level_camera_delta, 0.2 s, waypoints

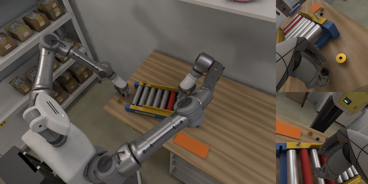R 168 946 630, 0 100 0, -83 0 -56, 36, tips 14 24 134, 25 77 135, 7 76 135, -11 43 71. L -239 1079 775, 0 100 0, -85 0 53, 39, tips 14 -23 135, 25 -78 136, 6 -78 135, -11 -44 71. Base. Camera 1103, -10 80 59, 99 12 0

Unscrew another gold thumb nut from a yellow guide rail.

R500500500500500500501t500499500i500500500m500499500r500500499 L500498500500500500501t500500500i500500500m500500500r500500500 B500500500
